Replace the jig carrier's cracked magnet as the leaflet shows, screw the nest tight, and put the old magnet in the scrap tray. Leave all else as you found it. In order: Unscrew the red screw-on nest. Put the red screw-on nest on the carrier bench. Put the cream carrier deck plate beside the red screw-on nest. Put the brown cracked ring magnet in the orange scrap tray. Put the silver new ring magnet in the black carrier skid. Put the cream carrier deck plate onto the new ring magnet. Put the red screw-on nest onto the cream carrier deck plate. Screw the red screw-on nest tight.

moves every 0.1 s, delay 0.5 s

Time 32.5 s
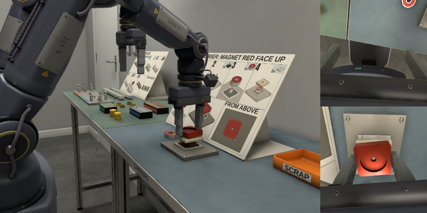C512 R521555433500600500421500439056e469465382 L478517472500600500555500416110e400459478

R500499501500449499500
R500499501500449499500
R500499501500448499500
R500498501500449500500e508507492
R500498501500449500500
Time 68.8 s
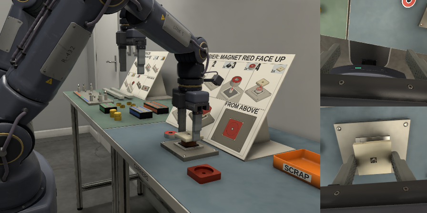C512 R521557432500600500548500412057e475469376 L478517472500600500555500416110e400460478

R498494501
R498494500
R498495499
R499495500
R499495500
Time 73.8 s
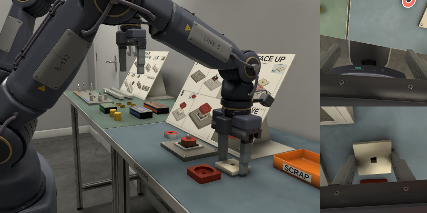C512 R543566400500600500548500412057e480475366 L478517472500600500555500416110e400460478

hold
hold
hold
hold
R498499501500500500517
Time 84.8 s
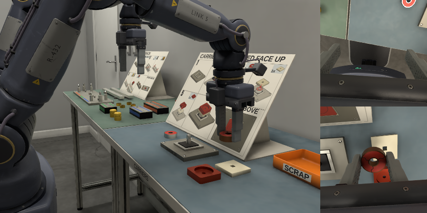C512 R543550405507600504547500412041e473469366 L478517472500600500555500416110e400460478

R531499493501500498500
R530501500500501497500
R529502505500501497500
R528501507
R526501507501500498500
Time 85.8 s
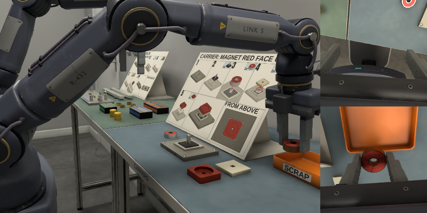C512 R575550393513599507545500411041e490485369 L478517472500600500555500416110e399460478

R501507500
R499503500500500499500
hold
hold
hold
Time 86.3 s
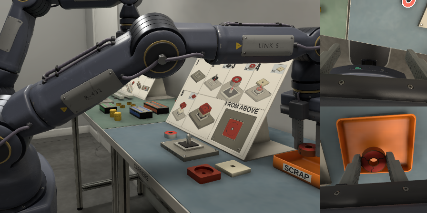C512 R584554396515599508545500411041e498496375 L478517472500600500555500416110e399460478

hold
R498501501
R499502501
R499503501
R499503500
R498502500
R498502500
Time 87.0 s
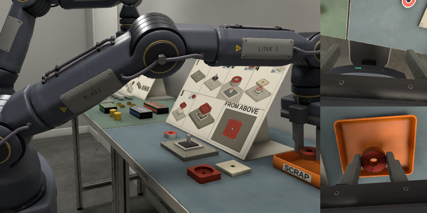C512 R584556396516598508545500411041e498496374 L478517472500600500555500416110e399460478

R499502501
R499503501
R498503501
R498502501
R499502500
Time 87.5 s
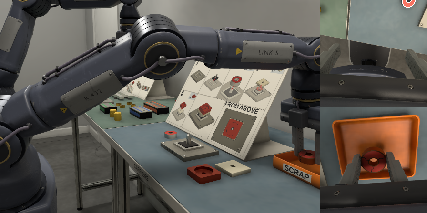C512 R584558396516598508545500411041e499497374 L478517472500600500555500416110e399460478

R499503500
R498502500
R498501500
R499502500
R499503500
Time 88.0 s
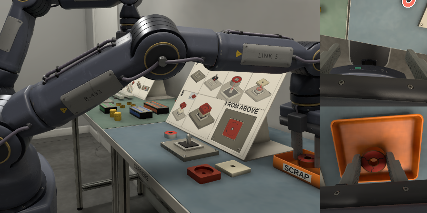C512 R584560396516598508545500411041e499497374 L478517472500600500555500416110e399460478

R499503500
R498502500
R498503500
R499502500
R499502500
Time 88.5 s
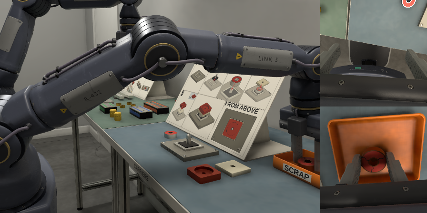C512 R585563396516598508545500411041e499498374 L478516472500600500555500416110e399460478

R499498500
hold
hold
R498498501
hold
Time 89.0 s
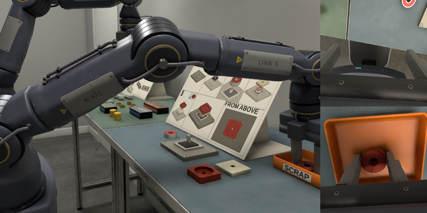C512 R585565396516598508545500411041e499498373 L478516472500600500555500416110e399460478

hold
R499498500500500500521
hold
hold
hold
hold
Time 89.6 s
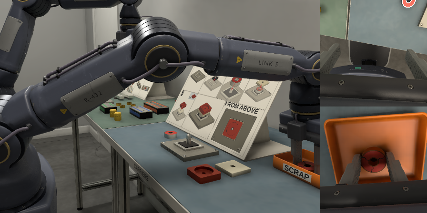C512 R585565396516598508545500411041e499498373 L478517472500600500555500416110e399460478

hold
hold
hold
R498496501 L498500501
R498492501 L497500502
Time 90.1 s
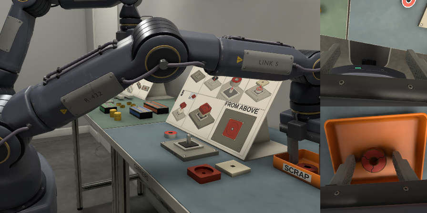C512 R585565396516598508545500411062e499498374 L478517472500600500555500416110e399460478

R498486500 L495499503
R498483500 L494499504
R498480500500500501500 L493499506
R497478500 L492500507
R490478499499500501500 L491500508
R482478497 L489500509
R476483495500499501500 L488499509
R471489492500499501500 L487499510
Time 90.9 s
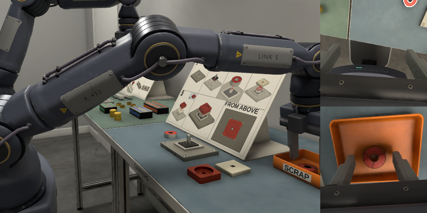C512 R584560396516598508545500411062e499497374 L477517473500600500555500416110e398459478

R467492491499500501500 L487500511
R464493490 L486500512
R463493490500500502500 L485499512
R462494493500500502500 L485499511
R460495503499499502500 L486499510
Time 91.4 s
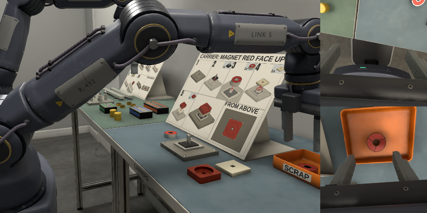C512 R578549395514599507546500411062e494489372 L472517477500600500555500416110e393458480

R461496514 L487499510
R466498525499500502500 L488499510
R469500533499500502500 L489499510
R472501535 L490499509
R473501535500500502500 L491499508
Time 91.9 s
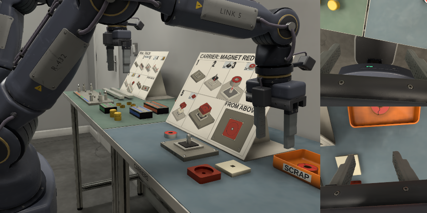C512 R559546390512599506546500411062e479474363 L465517483500600500555500416110e386457483

R476502537500499502500 L492499506
R479502536499499502500 L494499505
R478501537 L495499504
R477500537499500501500
R475499535499500502500 L498500501
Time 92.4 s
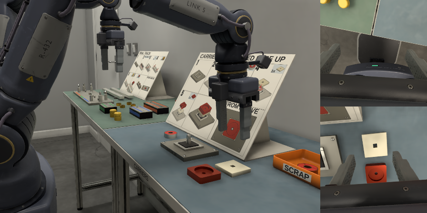C512 R541546403509599505546500411062e469466364 L459516488500600500555500416110e381456484

R475500533
R476501533500499501500e505502512
R479501532500499501500
R482502531500500502500
R485502531
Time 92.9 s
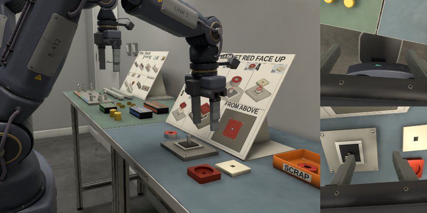C512 R529547423506600503547500412062e469466371 L456516491500600500555500416110e378456485

R487502530500500501500
R488502529
R490504527499499501500
R492507525
R493509522500500501500
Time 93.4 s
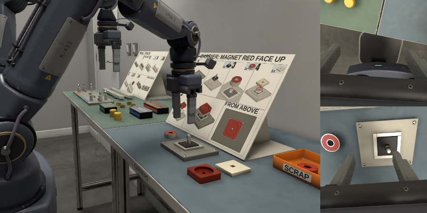C512 R517548441503600502547500412062e472466379 L456516491500600500555500416110e378456485

R494510517
R496512511
R497513505500500500500
R499512501
R500508499
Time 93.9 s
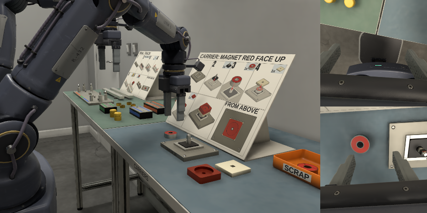C512 R511550457501600500548500412062e475470390 L456516491500600500555500416110e378456485

R500504499
R499501499
hold
hold
hold
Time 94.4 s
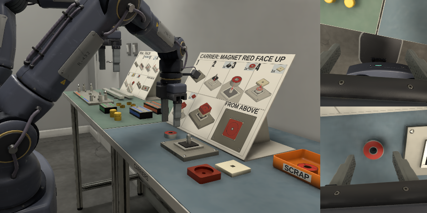C512 R509557463500600500548500412062e477473395 L456516491500600500555500416110e378456485

hold
L498499499
hold
hold
L499499499
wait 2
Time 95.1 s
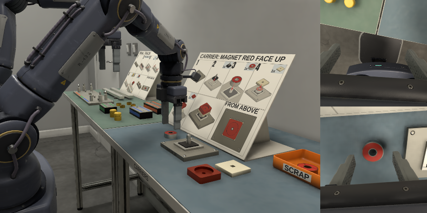C512 R509558462501600501548500412062e477473395 L456516491500600500555500416110e378456485

R499502500
R499505501
R500506501
R500507501
R499507500
R498508500
R498508500
R499507500
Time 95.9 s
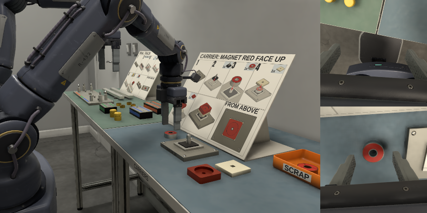C512 R509559463500600500548500412062e477473396 L456516491500600500555500416110e378456485

R499506500
R498505500
hold
R499500500
hold
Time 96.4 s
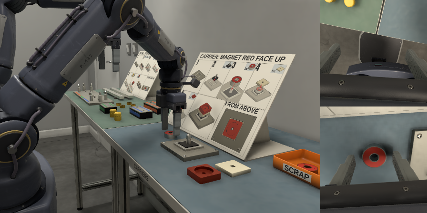C512 R509564463500600500548500412062e478475397 L456516491500600500555500416110e378456485

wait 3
R499499499500500501495
hold
R499500499500500500495
hold
R499499500500500500495
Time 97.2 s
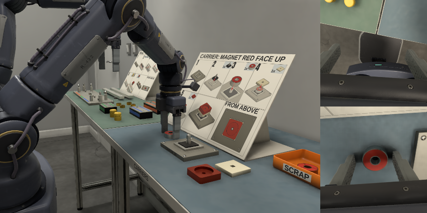C512 R509566463501600500548500412062e479475398 L456516491500600500555500416110e378456485

hold
R499499500500499500495
hold
hold
R500500499500500500495
hold
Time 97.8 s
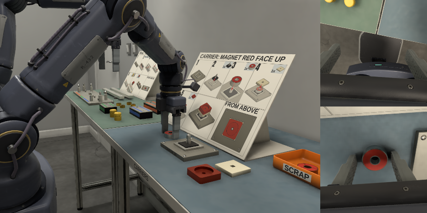C512 R509566463500600500548501412057e479475398 L456516491500600500555500416110e378456485

R499499499500501499495
hold
R499499500500500500495
hold
R500499500500500500495
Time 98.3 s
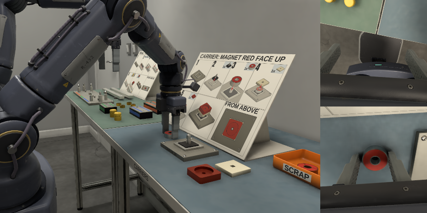C512 R509566463500600500548500413047e479476398 L456516491500600500555500416110e378456485

hold
R499499499500500500495
R499499499500500500504
hold
hold
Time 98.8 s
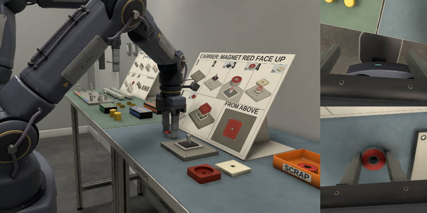C512 R509566463500600500548500412041e479475398 L456516491500600500555500416110e378456485

hold
R499496500
R499491500
R500486499
R500482499
R500479499
R500476497
R502476491
R505478486
R508484480
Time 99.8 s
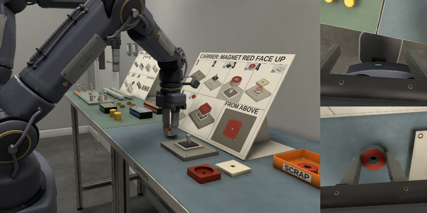C512 R509563463500600500548500412041e478474397 L456516491500600500555500416110e378456485

R509491474
R508497471e500497479
R509499470
R509499471
R509499473
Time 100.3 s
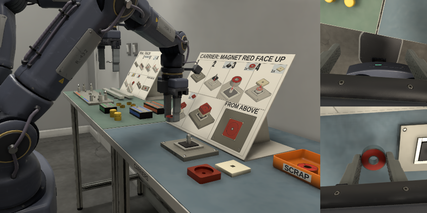C512 R510551460500600500548500412041e475471393 L456516491500600500555500416110e378456485

R508500475
R508501477
R506502481
R504504485
R502505491
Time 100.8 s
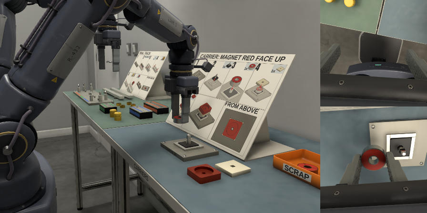C512 R516549445500600500548500412041e474468382 L456516491500600500555500416110e378456485

R500505497
R499503500
hold
hold
hold
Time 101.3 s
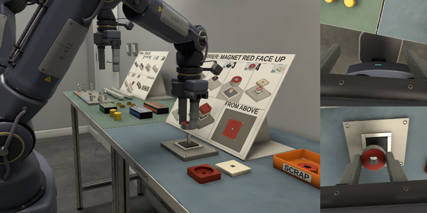C512 R520551433500600500548500412041e473467376 L456516491500600500555500416110e378456485

R499500500
R499501500
R499502500
R499502499
R499501499
hold
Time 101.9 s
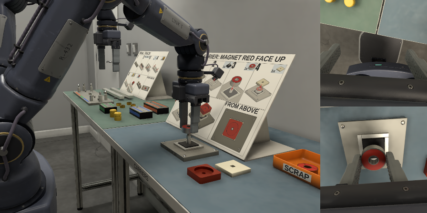C512 R520553433500600500548500412041e473468376 L456516491500600500555500416110e378456485

hold
R499499500
R499501500
R499502500
R499502499
R499501499
R499501500
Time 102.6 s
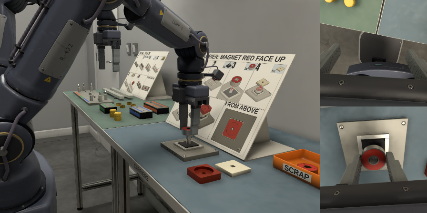C512 R520554433500600500548500412041e473468376 L456516491500600500555500416110e378456485

R499502500
R499502500
R499502499
R499502499
R499502500
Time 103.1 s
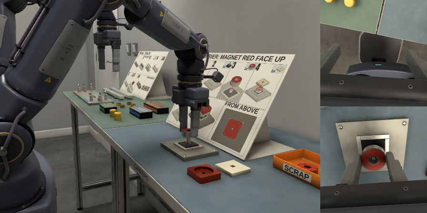C512 R520555432500600500548500412041e474468376 L456516491500600500555500416110e378456485

R499502500
R499502500
R500502500
R500502500
R499502500
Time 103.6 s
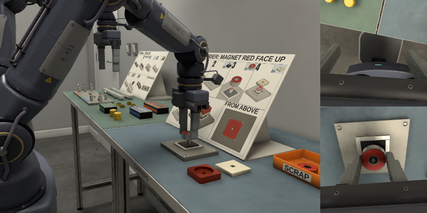C512 R520557432500600500548500412041e474468376 L456516491500600500555500416110e378456485

R499503500
R499503499
R499502499
R500501500
R500501500
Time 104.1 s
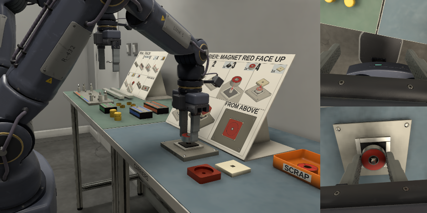C512 R521559433500600500548500412041e475469377 L456516491500600500555500416110e378456485

R499502500
R499503500
R499502500
R499499500
hold
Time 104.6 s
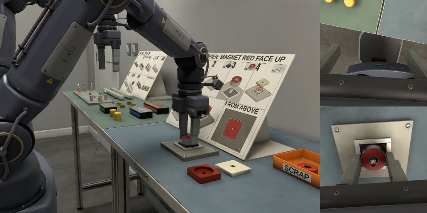C512 R521561433500600500548500412041e475469377 L456516491500600500555500416110e378456485

hold
hold
hold
hold
R499499499500500500533
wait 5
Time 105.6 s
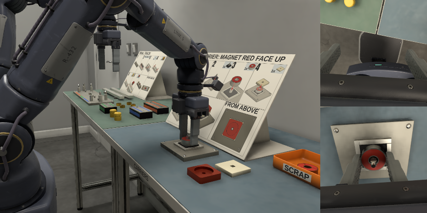C512 R521561433500600500548500412041e476469377 L456516491500600500555500416110e378456485

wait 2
R499494500
R499488500
R499482499
R500478497
R504476491
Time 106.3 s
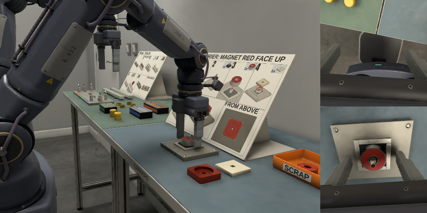C512 R520561432500600500548500412074e475469377 L456516491500600500555500416110e378456485

R510478484
R516487475
R521496469
R523501466
R522502465
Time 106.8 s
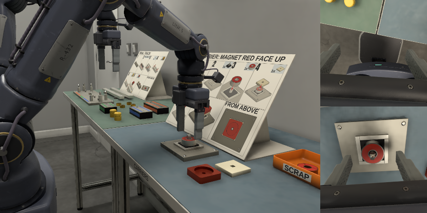C512 R521554432500600500548500412074e473468376 L456516491500600500555500416110e378456485

R522502465
R521503468
R520509471
R516517477
R509522487
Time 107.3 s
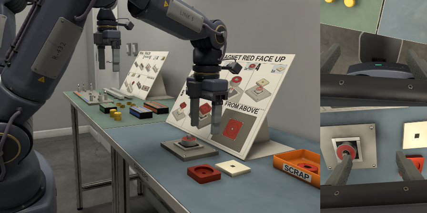C512 R530549418500600500548500412074e472467371 L456516491500600500555500416110e378456485

R504522496
R500518499
R498512499
R498506499
hold
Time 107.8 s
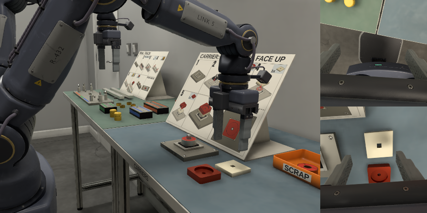C512 R542554402499600500548500412074e476471367 L456516491500600500555500416110e378456485

hold
hold
R499500501
R499501501
R499503500
